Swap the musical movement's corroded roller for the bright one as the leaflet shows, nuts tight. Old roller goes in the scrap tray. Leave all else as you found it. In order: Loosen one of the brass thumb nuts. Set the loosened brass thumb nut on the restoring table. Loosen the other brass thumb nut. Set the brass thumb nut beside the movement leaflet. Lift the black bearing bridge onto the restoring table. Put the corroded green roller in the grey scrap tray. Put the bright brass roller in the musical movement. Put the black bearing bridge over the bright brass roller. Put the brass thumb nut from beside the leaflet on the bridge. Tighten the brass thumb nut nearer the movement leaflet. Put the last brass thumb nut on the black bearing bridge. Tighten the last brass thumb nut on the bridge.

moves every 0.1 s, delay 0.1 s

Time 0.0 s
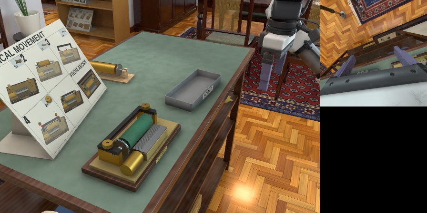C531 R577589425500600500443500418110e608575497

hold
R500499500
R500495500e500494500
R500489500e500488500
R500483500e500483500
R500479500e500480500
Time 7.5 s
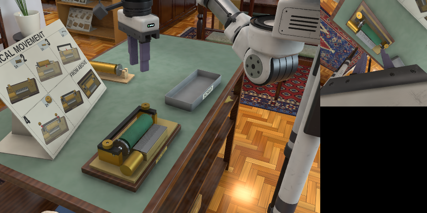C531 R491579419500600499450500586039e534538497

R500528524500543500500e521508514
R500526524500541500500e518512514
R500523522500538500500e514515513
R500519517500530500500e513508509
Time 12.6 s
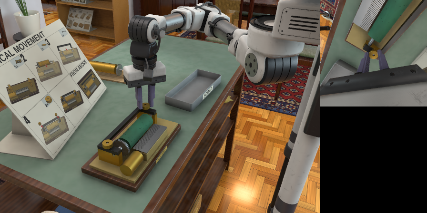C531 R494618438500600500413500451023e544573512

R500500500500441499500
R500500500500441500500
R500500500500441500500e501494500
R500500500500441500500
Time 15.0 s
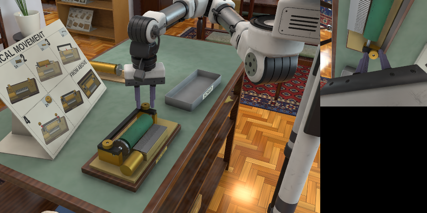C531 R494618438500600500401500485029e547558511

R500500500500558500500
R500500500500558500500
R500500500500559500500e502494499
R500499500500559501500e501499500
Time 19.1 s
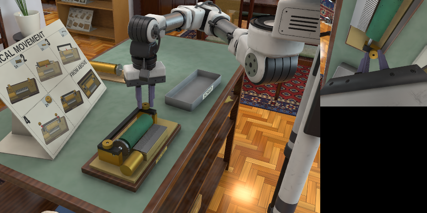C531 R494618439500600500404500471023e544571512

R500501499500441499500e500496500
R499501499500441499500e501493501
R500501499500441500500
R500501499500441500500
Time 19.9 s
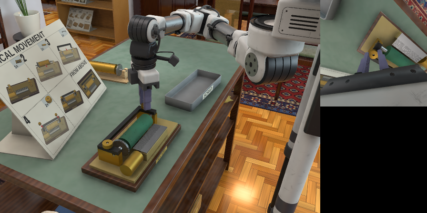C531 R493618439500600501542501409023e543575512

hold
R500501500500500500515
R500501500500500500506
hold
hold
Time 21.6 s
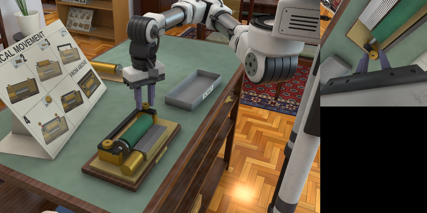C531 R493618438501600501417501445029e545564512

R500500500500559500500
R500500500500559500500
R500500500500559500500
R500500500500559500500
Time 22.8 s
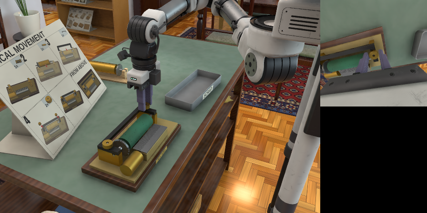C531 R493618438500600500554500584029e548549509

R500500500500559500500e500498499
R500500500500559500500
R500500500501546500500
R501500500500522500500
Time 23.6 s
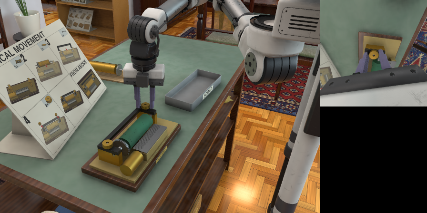C531 R492618438500600500600500492029e549544507

hold
hold
hold
hold
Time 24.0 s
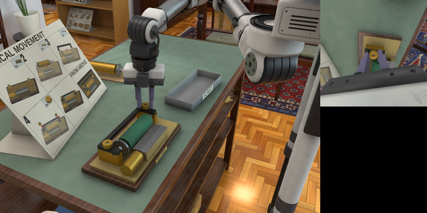C531 R493618438500600500600500493024e549544507

hold
R500500500500487500500
R500500500500464500500e497517506
R500501500500447500500
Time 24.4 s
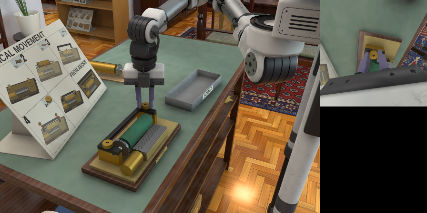C531 R493618438500600501600500507023e549545507

R500501500500442500500
R500501499500442500500
R500501499500441500500
R500500499500441500500e496522504
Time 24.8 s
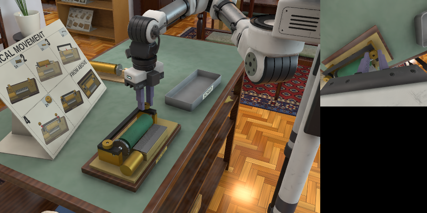C531 R493618438500600500569500573023e547553510

R500500499500441500500
R499500500500441499500
R499500500500441499500
R500500500500441500500
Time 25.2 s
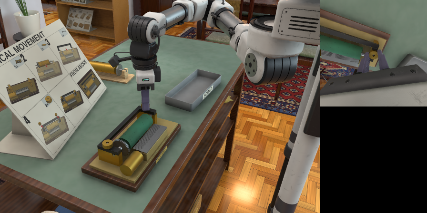C531 R493618438500600500488500599023e546562511

R500500500499441500500
R500500500499441500500
R500500500500441500500
R500500500500441500500
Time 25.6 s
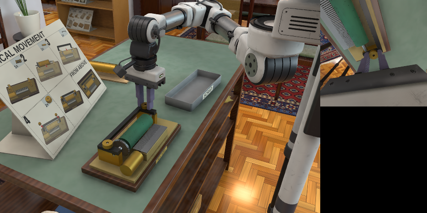C531 R493618438500600500416500555023e545568512

R500500500500441500500
R499500500500441500500e500499500
R499500500500441499500
R499500501500441500500
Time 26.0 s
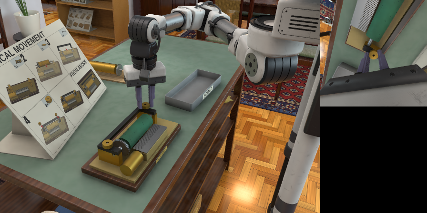C531 R494618438500600500404500471023e544572512

R500500501500441500500e500504500
R500500501500442500500e503490500
R500500500500442500500
R500500500500441500500
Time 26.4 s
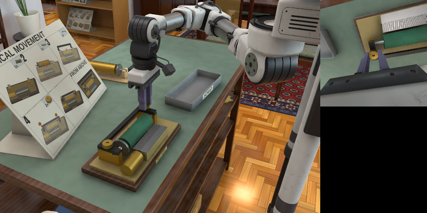C531 R493618439500600500461500408023e544571512

R500500500500441500500
R500500501500454500500
R499500501500477500500
hold
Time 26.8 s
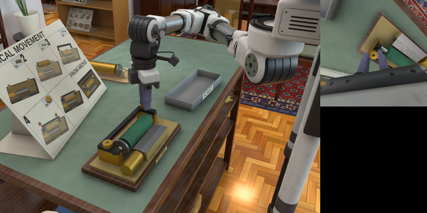C531 R493618439500600500539500408023e543575512

hold
R500500501500501500514
R500500501500501500506
hold
hold
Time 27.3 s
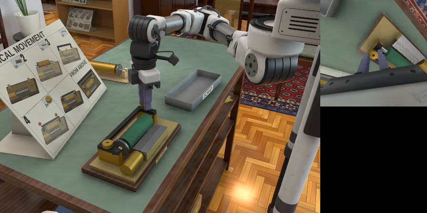C531 R493618439500600500544500410027e543576512

R500500500500504500500
R500500499500524500500
R500500499500546500500
R500500500500557500500
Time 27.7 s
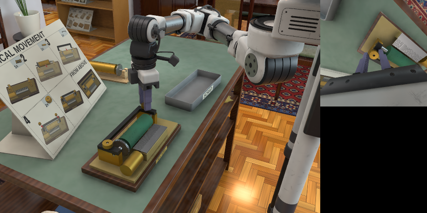C531 R493618439500600500530500405029e544575512

R500500500500559500500
R500500500500559500500
R500500499500559500500
R500501499500559500500
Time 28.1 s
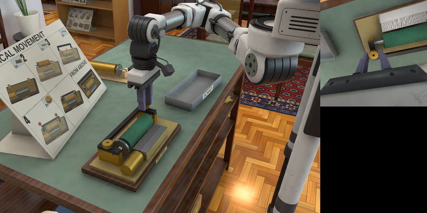C531 R493618439500600501448501415029e545568512

R500501500500559500500
R500500500500558500500e502489499
R499499500500558501500
R499500500500559501500
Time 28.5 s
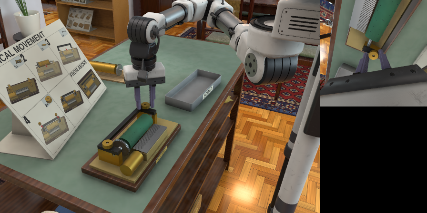C531 R494618438501600500401501485029e546562511

R500500500500559500500
R501500500499559500500
R500500500500559500500
R500500500500559500500
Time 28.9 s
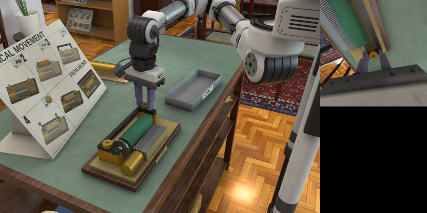C531 R493618438500600500425500566029e547554510

R500500500500559500500e502491498
R500500501500558501500e501499499
R500500500500558501500
R500500500500559500500e500501500
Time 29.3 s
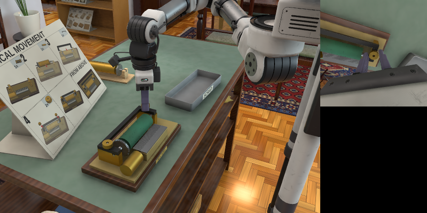C531 R493618438500600500492500600029e548550509

R501500500500559500500e499502500
R500500500500559500500e499504501
R500500500500559500500e499501500
R500500500500559500500
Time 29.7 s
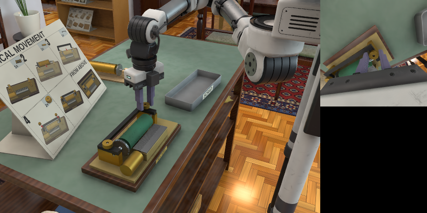C531 R493619438500600500578500562029e548549509

R500500500500555500500
R500499500500534500500
R500500500500512500500
R500500500500502500500
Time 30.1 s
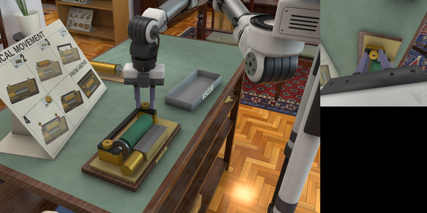C531 R492618438500600500600500495029e549544507

hold
hold
R500500500500500500470
hold
hold
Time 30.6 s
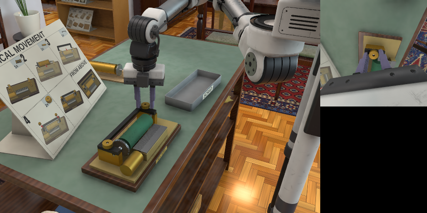C531 R492618438500600500600500492029e549544507

hold
hold
hold
R500500500500496500500
R500500500500475500500e498513504
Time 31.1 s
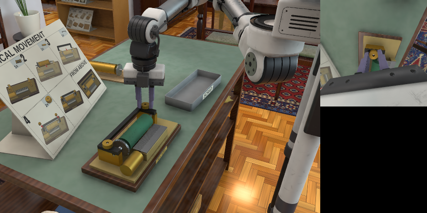C531 R493618438500600500600500492023e549544507

R500500500500453500500
R500500500500443500500
R500500500500442500500
R500500500500441500500
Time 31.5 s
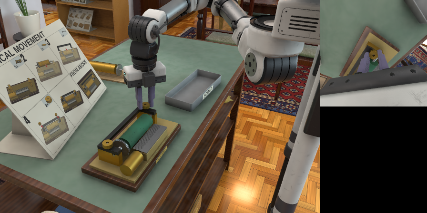C531 R493618438500600500588500548023e548550509

R500500500500441500500e495522504
R500500500500441500500
R499500500500441500500
R499500499500441500500
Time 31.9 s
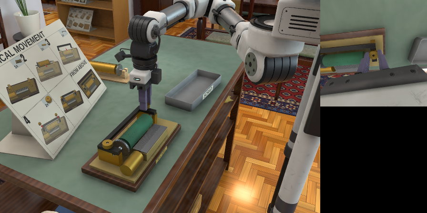C531 R493618438500600500520500598023e547559511

R499500499500441500500
R499500499500441500500e495518501
R499500499500441500500
R499500499500441500500
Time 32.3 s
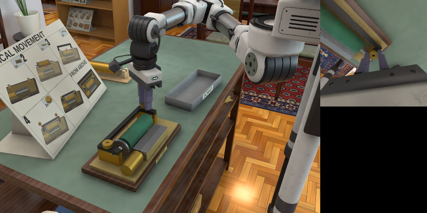C531 R493618438500600500438500578023e545566512

R499500499500440500500
R500500499500440500500
R500500499499441500500e500504500
R500499499500441500500e501495500
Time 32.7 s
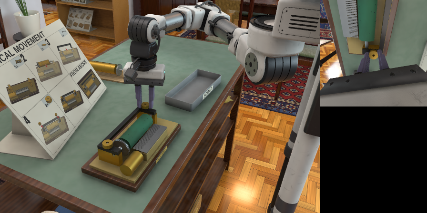C531 R494618438500600500400500502023e544572512

R500499499500441500500
R500499500500441499500
R500499500500445499500e501493500
R500500500500465500500
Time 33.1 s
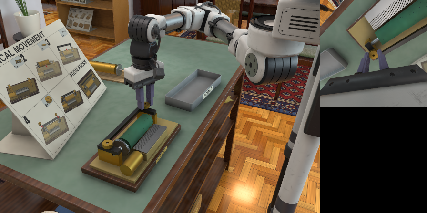C531 R493618439500600500434501424023e543573512

R501500500500487500500
hold
hold
hold
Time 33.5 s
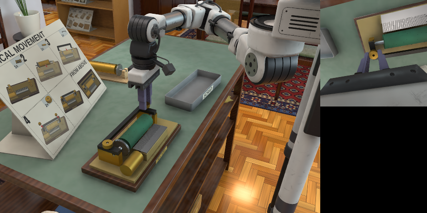C531 R493618439500600500461501408023e544570512

hold
R500494500
R500488500500501500500
R500484503500507500500
R501483508500514500500
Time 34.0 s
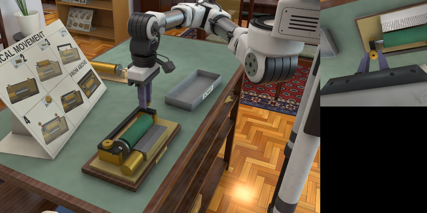C531 R493615439500600500460500408023e544569512

R501487515500526500500
R502493520500536500500
R502497523500541500500
R501499524500543500500
